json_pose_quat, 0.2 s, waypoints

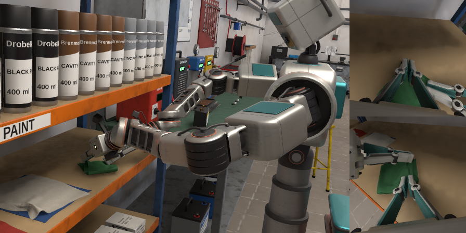R 658 265 943, 63 56 -54, 67 -74 0, 4. L 723 312 955, 74 -37 -56, -42 -91 5, 2. Camera 71 1442 1424, 28 -93 -23, -95 -31 9
{"right": {"position": [0.658, 0.265, 0.943], "rotation": [0.171, -0.820, -0.314, -0.447], "gripper": 0.004}, "left": {"position": [0.723, 0.312, 0.955], "rotation": [0.122, 0.864, -0.179, 0.454], "gripper": 0.002}}

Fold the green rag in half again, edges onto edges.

{"right": {"position": [0.658, 0.265, 0.942], "gripper": 0.006}, "left": {"position": [0.728, 0.314, 0.954], "gripper": 0.005}}
